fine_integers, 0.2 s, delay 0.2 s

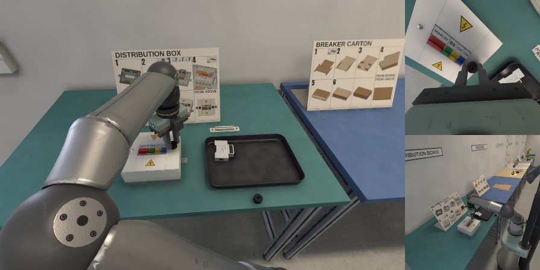R 450 208 100, -1 0 -100, 70 -72 -1, 23. Base. Camera 15 144 547, 72 -5 -69, -8 -100 0
45048,20837,9993,-29064,-11812,112,2321,0,0,0

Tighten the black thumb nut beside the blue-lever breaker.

44944,20849,9996,-31383,1997,112,1512,0,3,1
